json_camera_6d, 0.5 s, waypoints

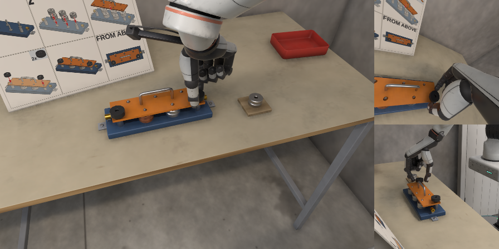R 26 -80 681, 1 72 70, 24 -68 69, 23, tips 21 35 177, 22 98 178, 9 61 105, -14 57 94, -30 55 85. Camera 507, 0 -70 -72
{"arm": {"position": [0.026, -0.080, 0.681], "rotation": [-0.970, -0.166, 0.180, 0.245, -0.679, 0.692], "gripper": 0.023, "thumb": [0.021, 0.035, 0.177], "index": [0.022, 0.098, 0.178], "middle": [0.009, 0.061, 0.105], "ring": [-0.014, 0.057, 0.094], "little": [-0.030, 0.055, 0.085]}}

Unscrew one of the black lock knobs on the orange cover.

{"arm": {"position": [0.026, -0.079, 0.681], "rotation": [-0.681, -0.504, 0.531, 0.732, -0.480, 0.484], "gripper": 0.024, "thumb": [0.022, 0.035, 0.177], "index": [0.021, 0.097, 0.178], "middle": [0.009, 0.062, 0.106], "ring": [-0.014, 0.057, 0.094], "little": [-0.030, 0.055, 0.085]}}
